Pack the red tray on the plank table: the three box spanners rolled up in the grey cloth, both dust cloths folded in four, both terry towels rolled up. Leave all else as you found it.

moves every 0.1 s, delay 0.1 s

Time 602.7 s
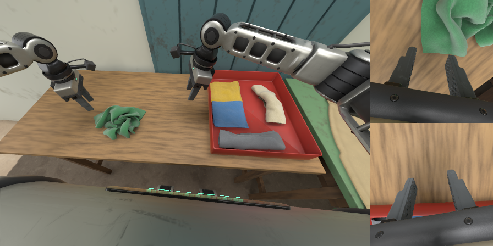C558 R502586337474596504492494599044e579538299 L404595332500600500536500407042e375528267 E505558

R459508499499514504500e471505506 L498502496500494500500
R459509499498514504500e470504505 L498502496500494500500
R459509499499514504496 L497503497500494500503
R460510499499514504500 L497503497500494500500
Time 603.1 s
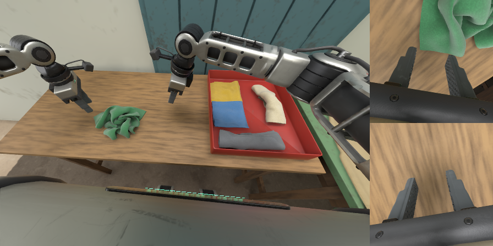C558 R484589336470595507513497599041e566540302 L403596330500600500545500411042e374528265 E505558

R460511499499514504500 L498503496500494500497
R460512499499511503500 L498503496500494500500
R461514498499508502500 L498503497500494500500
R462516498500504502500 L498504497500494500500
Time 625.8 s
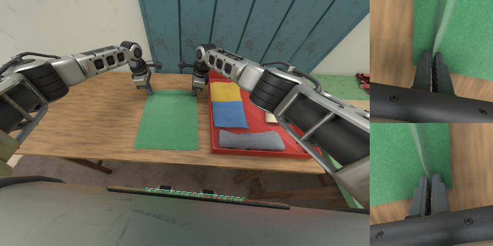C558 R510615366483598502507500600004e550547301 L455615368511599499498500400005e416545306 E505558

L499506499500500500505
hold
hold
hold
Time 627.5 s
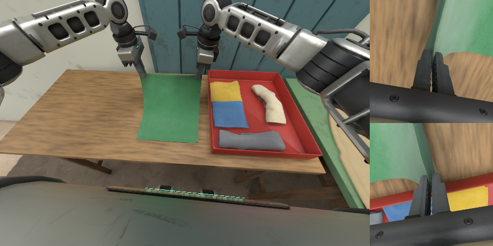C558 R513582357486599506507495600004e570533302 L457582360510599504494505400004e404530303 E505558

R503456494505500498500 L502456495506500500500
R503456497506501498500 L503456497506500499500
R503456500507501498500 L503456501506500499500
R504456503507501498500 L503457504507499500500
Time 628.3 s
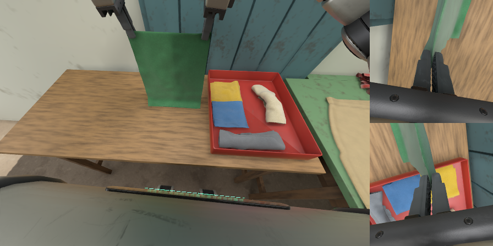C558 R515542357491596525508475597004e573514301 L459542360512597523495523403004e404515302 E505558

R502470523510501499500 L501470523510499499500
R502475526510501500500 L501475526510500500500
R502484528510500500500 L502484528510500500500
R502492526510500499500 L502492527509499499500
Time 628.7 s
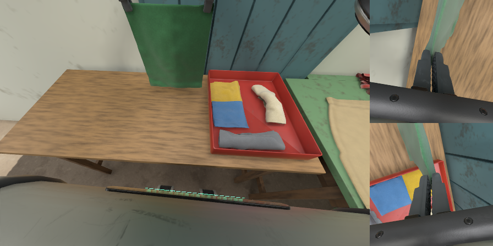C558 R516528366492592538508463593004e568507301 L460529370512593536495536407004e408509303 E505558

R501498517 L500498517506499500500
hold
L500500500501500500500
hold
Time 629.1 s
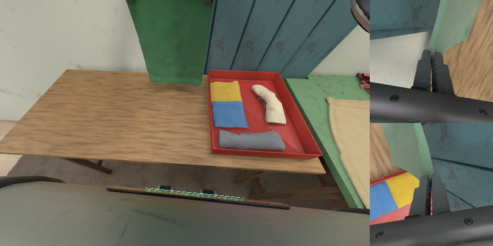C558 R516526373493589545508455589004e566506301 L460527377512589543496544410004e410509304 E505558

hold
hold
hold
hold
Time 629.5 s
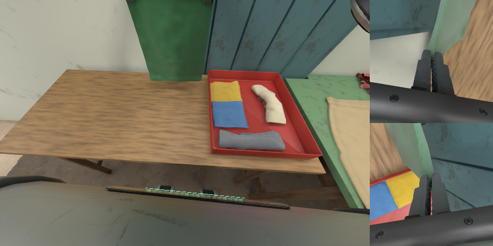C558 R516526373493589545508455589004e566506301 L460527377513589544496544410004e410509304 E505558

hold
hold
hold
R501506509503500500500 L500506509503500500500
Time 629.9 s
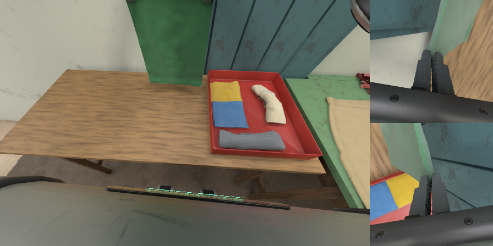C558 R516526373493589545508455589004e566506301 L460527377513589543496544410004e410509304 E505558

R501513517505501500500 L501512517505500499500
R501520516504501500500 L501519517505500499500
R500521509503500500500 L500521510
R500521499500500500500 L499522499500500500500
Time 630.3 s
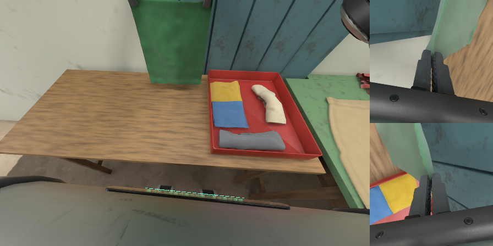C558 R516531378493587549509451587004e566509302 L461531382514587548497548413004e410512305 E505558

R500521490497500500500 L499521489497500501500
R499522482494500500500 L498521482494500501500e490505495
R498523475491500500500 L498523476491500500500
R498525471490499500500e511510499 L497525471490500500500
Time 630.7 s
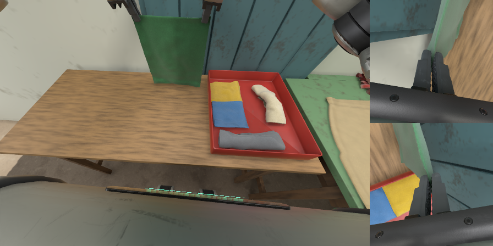C558 R516541375493588546509454589004e569515302 L460541379513589545496545411004e407516304 E505558

R498527468490499500500e513510498 L497527468490501501500
R498528466489500500500 L497528466489501501500
R497529466488500500500 L497528466488500501500
R497529467488499500500 L497529466488500501500
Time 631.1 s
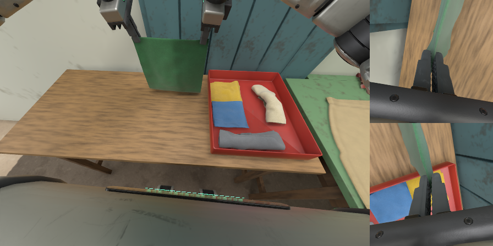C558 R515552362493594533508467594004e574519301 L459552365512594531495532405004e402520301 E505558

R497529466488499501500 L496529466488501501500
R498528466487500501500 L497529466488501501500
R498528467487500500500 L497528467488501501500e491506493
R497528468489499500500 L497528468488500501500e491508492
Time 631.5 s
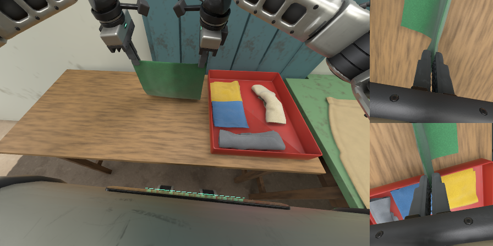C558 R514563349491598519508482598004e578527301 L458563353512598517494518402004e397525298 E505558

R497528467490499500500 L497527468489500500500e490510491
R498528467490500500500 L497528467490501500500
R498527467490500500500 L497527467490501501500
R497526468490499500500e504514496 L497526467490501501500
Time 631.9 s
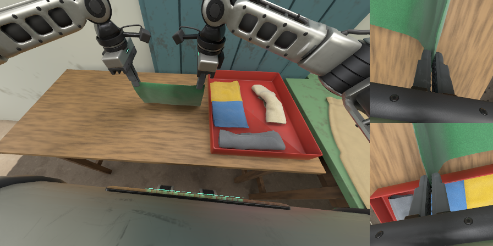C558 R512574335491600503507498600004e580534299 L457574339511599501494502400004e393529294 E505558

R498527468490499500500 L497527467490501501500
R498528467490500500500 L496528468490500501500
R498528467490500500500 L497528468490500501500
R497527468491499500500 L497527468491501500500
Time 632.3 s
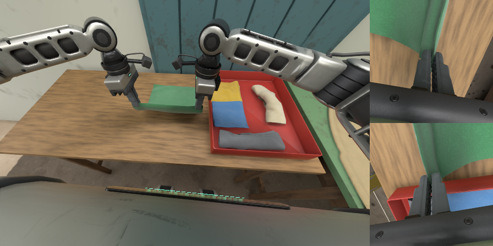C558 R511588319491599487506513599004e582542297 L455588323509598485493486401004e390533291 E505558

R497527469492499500500 L497526469492501500500
R498524472493500500500 L497524472493500500500
R498521475493500500500 L497522475493500501500
R499517479493500500500 L497517479493500501500
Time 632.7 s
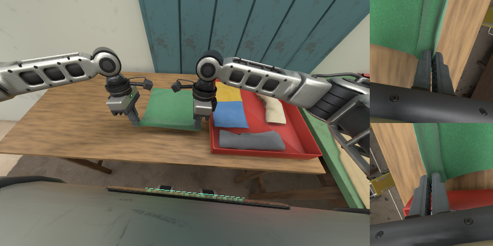C558 R510599306491597476506525597004e582550294 L454599310509596474492475404004e388538287 E505558

R499513486492500500500 L498512486492501501500
R500508502489499500500 L499507502489501501500
R501504517486499500500 L500504517487501501500
R502503524485499501500 L501503524486501501500e524504523
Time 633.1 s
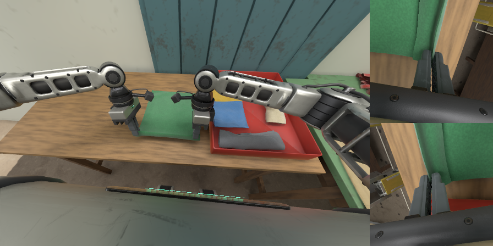C558 R509605301491593464505537593004e581554293 L453605305508592462492463408004e389541288 E505558

R502503523486500501500 L501504523485501501500
R502505520486500501500 L501505520485501501500
R502506518486499500500 L501506518486501501500
R501507515488499500500 L501507515489500501500
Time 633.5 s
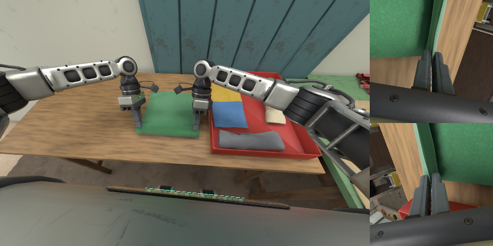C558 R510607311489583445504556583004e572554296 L454607314506582443491443418004e400544297 E505558

R501508512492499500500 L500508512492500501500
R501509508496500500500 L500509508
R501508505 L500508505
R501505502 L499505502500500500500
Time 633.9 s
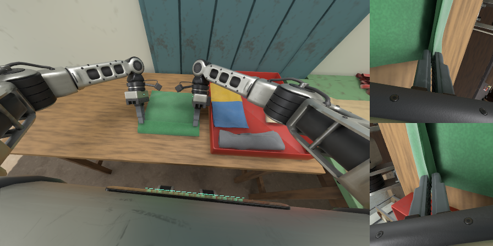C558 R510610316489574434503567575004e561555297 L454610320505574433492433426004e410547302 E505558

hold
hold
L500500500
R501500500500500500515 L500500500500500500514
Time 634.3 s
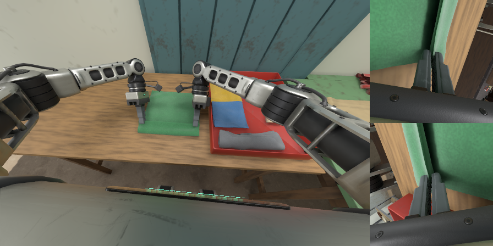C558 R510611317489575434503566575004e560555297 L454611320506574433491433426004e410548302 E505558

R500500500500500500514
hold
R499500500
hold
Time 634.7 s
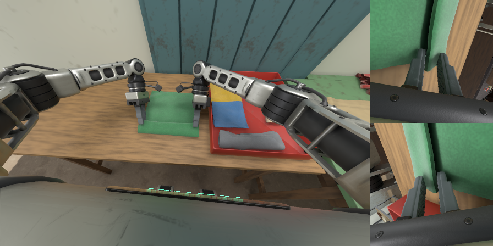C558 R510611317489575434503566575018e560555297 L454611320506574433491433426018e410548302 E505558

hold
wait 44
R500499500 L500499501501500501500
R500495503506499499500 L500495503506501502500
R500490506512499498505 L500491506512501503505
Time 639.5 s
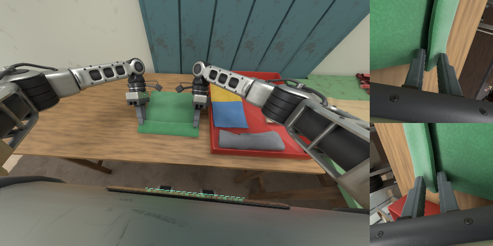C558 R510611317489575435503566575018e560555297 L454611320505575434492434425018e410548302 E505558

R501487507516500497500 L502488507516500502500
R501487506517500498500e523487502 L502487506517500500503
R500490503515500499500 L502489503515500499500e482487492
R500492500512500500500 L501492500512499499500
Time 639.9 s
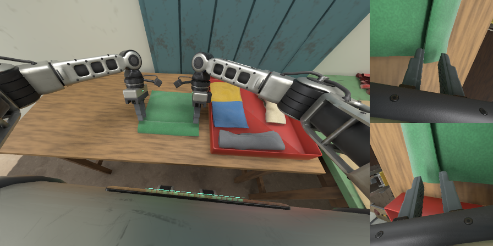C558 R511606319493588454504546588023e568551298 L455606323503588453492453412021e404543300 E505558

R500494498510501500500 L501494498511499499500
R500495498510501499504 L501494497510500499503
R499496496510500499500 L501496496510500500500
R500498494509500500500 L501498495510500500503
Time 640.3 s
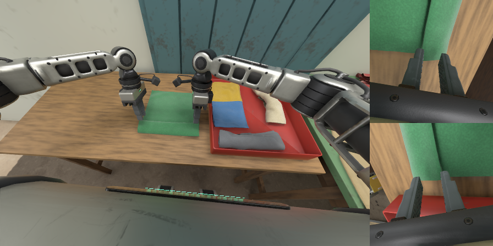C558 R511603319493595469506532595027e575548297 L455603322504595468492468406024e398540296 E505558

R500499494509500500500 L501498494509500499500
R500499494510500499500 L501498493509499499500
R499499494510500499500 L501499493510499499500
R499499493509501500505 L501500493510500499503
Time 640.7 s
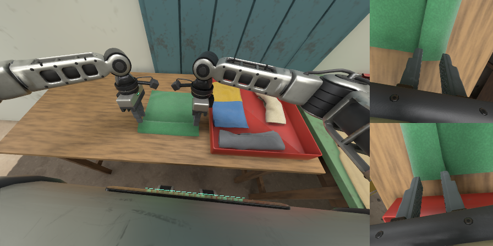C558 R510603316494598483506518598027e579548296 L456602320505598482493482402026e393538292 E505558

R500500493509501500500 L501500493509500500500
R500500493510500499500 L501501492509500500500
R499501493510500499500 L500501493510500499500
R499502493510500499500 L500502493511499499500
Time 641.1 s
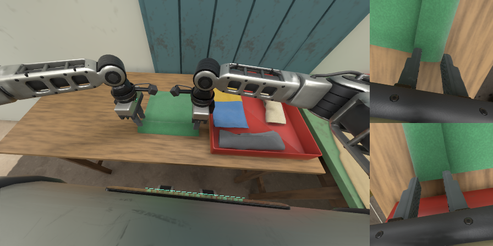C558 R510602313495600497506503600032e582547295 L456602316506600496493497400029e389538288 E505558

R500503493511500499500 L501503493511499499500
R500503493512500500503 L501503493511500500505
R500505492514500499500 L500505493514500500500
R500507492515501499496 L499508492516499499500
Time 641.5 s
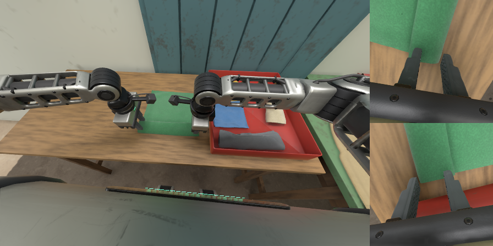C558 R510604310496599514507486599035e584548294 L456604314507599513494514401034e385538284 E505558

R499505495510501499500 L500505494510499499500
R499502498504500500500 L500501498504500499500
hold
hold
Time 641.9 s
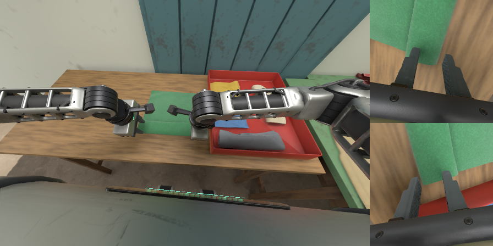C558 R510606308497596526507474596031e584550293 L456605312508596526495526404034e383540280 E505558

L500500500500500500503
hold
L500500501500500500494
hold
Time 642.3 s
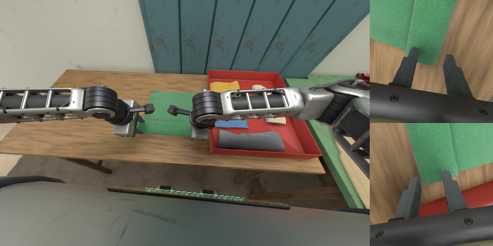C558 R510606308497596526507474596031e584550293 L456605312508596526495526404037e383540280 E505558

hold
R499511501502500500500 L498511501501500500500
R498520502503500500500e496507499 L496521502503500500500
R498522501 L497523501e501506499
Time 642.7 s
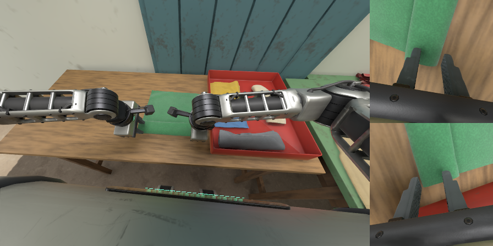C558 R510609308497596528507472596031e584550293 L456608312508596527495527404031e383540279 E505558

R499516500501500500496 L499517501501500500496
R500510499 L500509500
R499504498500500500495 L500504498500500500496
R500501497 L500502497
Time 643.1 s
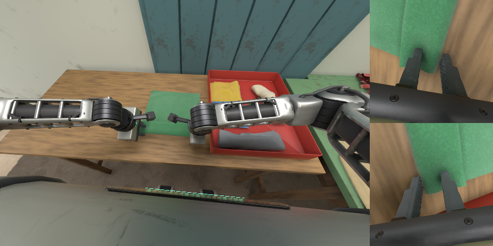C558 R509614309497596529507471595027e583553293 L455614313508595529495529405027e383542279 E505558

R500501497500500500495 L500501497499500500495
R500501497 L499501496
R500501497500500500495 L499501497500500500495
R500501497 L500502497
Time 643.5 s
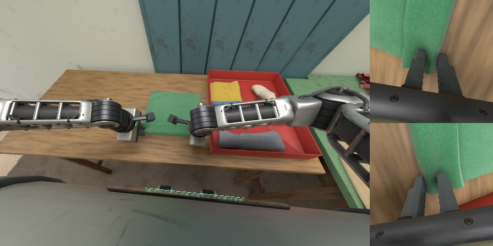C558 R509614307497595530507471595013e582554292 L455614311508595529495529404015e383542279 E505558

R500501498500500500496 L500502497499500500495
R500501498 L500501497499500500500
R500501498 L499501497
hold
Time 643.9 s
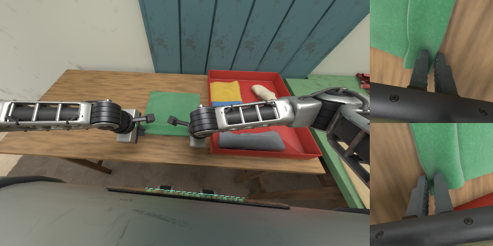C558 R509614306497595530507470595009e582554292 L455614311509595529495529405010e383542278 E505558

hold
hold
R500500500499500500497 L500502499499500500497
R500500500499500500505
hold
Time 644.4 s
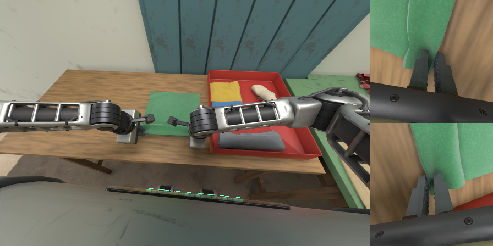C558 R509614306497596529507471595009e582554292 L455614310509595529495529405009e383542278 E505558

hold
L499502499499500500497
hold
R500501500500500500505 L500502499
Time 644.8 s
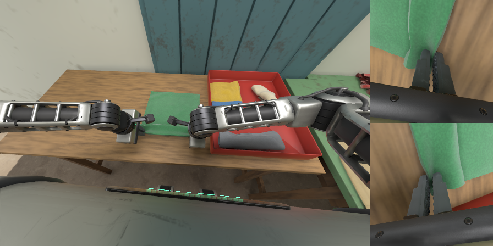C558 R509614306497596529507471595007e582554292 L455614310509595529495529405006e383542278 E505558

hold
R500502500500500500505
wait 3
R501499495495500500504 L499500495495501500500
R502497491489500500500 L499498491489501500500
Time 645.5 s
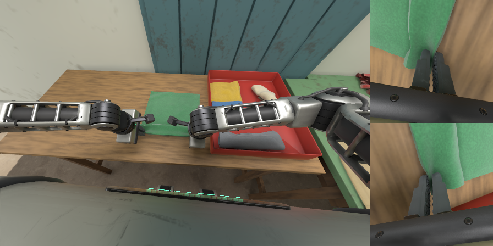C558 R509614306497595530507471595006e582554292 L455614310509595529495529405006e383542278 E505558

R503494492486500500500 L498496493486501500500
R503491498485500501500 L499493498485501501500
R504489505484500501504 L499491505484500501500
R504488511484500500500 L499489510484500502504
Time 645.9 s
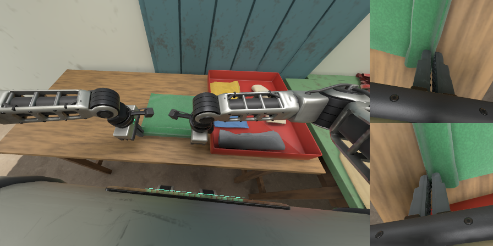C558 R510611303496599512507488599005e584552293 L455612308509599512493512401005e383540280 E505558

R504488516484500500500 L500489514484501502500
R503489518485500500500 L500490517484501501500
R503491520485499501500 L500492520484501501500
R503494522485499501500 L499495521485501502500
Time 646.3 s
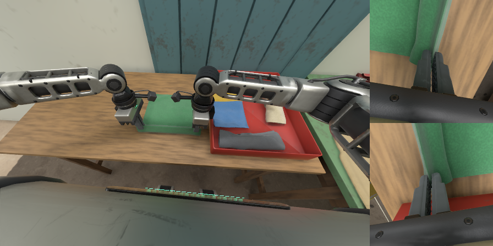C558 R511606310494599487507514599004e583549294 L455607314508599485492486401004e388539287 E505558

R503497523484500500500 L500497522485501502500
R503500522484500500500 L500499521485500502500
R502503521485499500500 L499502520484500501500e527502522
R502505519485499500500 L499504519484501501500
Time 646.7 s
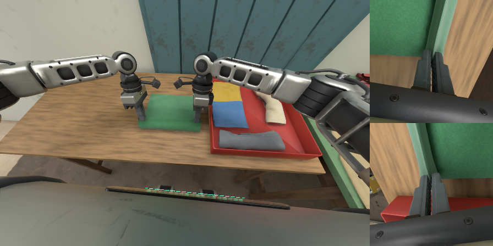C558 R511605319492593464506536593004e576549297 L456606323506593464492464407004e397540296 E505558

R503507517485499500500 L499506517485501502500
R503509514485500501500 L500507513485501502500
R502510509486500500500 L499508508486501501500
R502510505487499500500 L498508505487501501500
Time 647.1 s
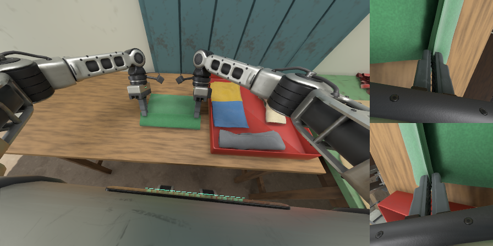C558 R512608326491583445504556583004e562549300 L457608329505583444491444417004e410543304 E505558

R501508502491499500500 L498507502491501501500
L499504501495500501500
R502501500499499499500
L498500500500500501500
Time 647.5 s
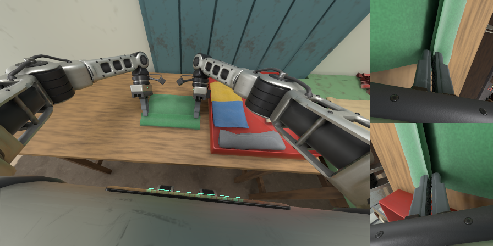C558 R512610327490576436503564576004e548550299 L457611330504576435491435424004e419546307 E505558

L498500500
hold
R502500500500500499515 L499500500500500501514
R502500500500500499514
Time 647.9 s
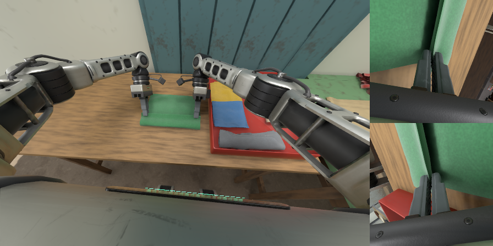C558 R512610327491576436503565576004e547550299 L457611330504576435492435424004e419546307 E505558

R501500500
hold
hold
hold
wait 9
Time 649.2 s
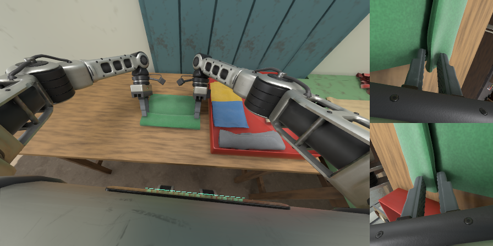C558 R512610327491576436504565576018e548550299 L456611330504576435492435424018e419546307 E505558

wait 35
R500499501502500500500 L500499501502500500500
R500494504507500499500 L500494503507500501500
R501490507512500499505 L500489506513500502505
R500487507516500499500e536489503 L501487507516500501500
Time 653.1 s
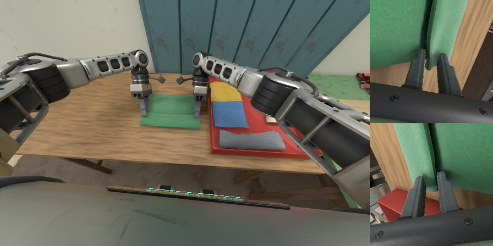C558 R512609328492580441504559580020e551549300 L456609331503580440493441420018e417545306 E505558

R500487505517501499500 L501487506516500499500
R500489502514501499500 L501490502514500499500
R499492499511500500500 L501492499511499499500
R499493498510500500500 L501493498510499499500
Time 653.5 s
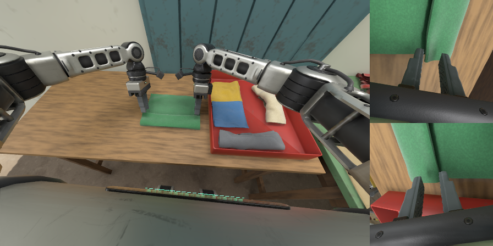C558 R512604329493592460506540591023e565546300 L457604333503591460493460409023e408540303 E505558

R499494497509500500504 L500494497510500499500
R499496494509500500500 L500496495509500500504
R499498492509501499500 L500497494509500500503
R500498492509501499500 L500498493509500499500
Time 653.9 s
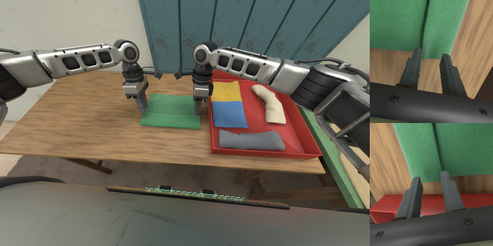C558 R512602328494596474506526596027e572544299 L457602331504596473493473404027e402538300 E505558

R499498492509500500500 L500498492509499499500
R499499491509500500500 L500499491509499499500e487495490
R499500490509500499505 L500500491509500499503e487493490
R499500490510500499500 L500500491509500499500e487496489
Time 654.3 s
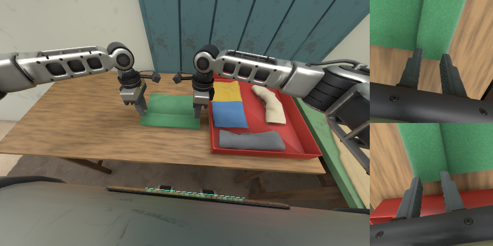C558 R511602324494599487507513599027e578544298 L457602327505599487493487401027e396536295 E505558

R499500490510500499500 L500500491510500500500
R499501491510500500500 L500501491510499500500
R499502491510500500500 L499503492510499499504
R499502491510501499500 L500503492510500499500
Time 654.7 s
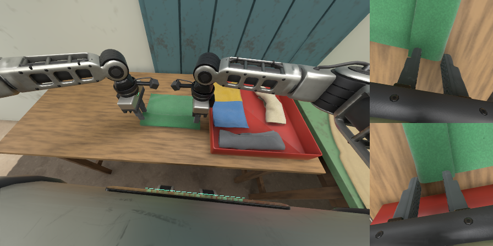C558 R511602320495600503507498600032e582543296 L457602324506600501494502400033e391535291 E505558

R499503491511501499500 L500503492512500500500
R500507490515500499500 L499506491515500500500
R500507490515500499500e502503498 L500507491515500499500
R499504493509500500500 L500504494509500499500
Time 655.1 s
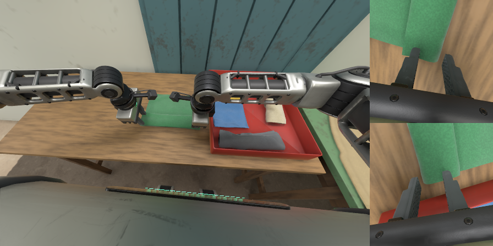C558 R511604316497598522507478597032e584544295 L457604320507598521494521402033e386536286 E505558

R499501498503500500500
L500501500
hold
R500503502500500500505 L500503501501500499504
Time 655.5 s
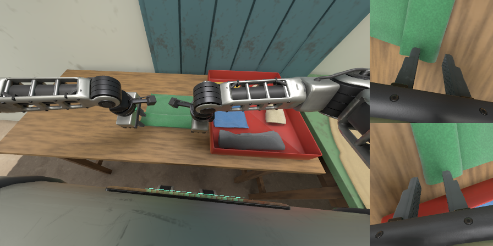C558 R511605315497596527507473596032e584545295 L457605319508596526494526404033e385537284 E505558

R500511506503500500500 L500511505503500499500
R499518508504499500500 L499518507504500499500
R499520506503500500500 L500520505503500499500
R500518502501500500495 L500517502502500500495
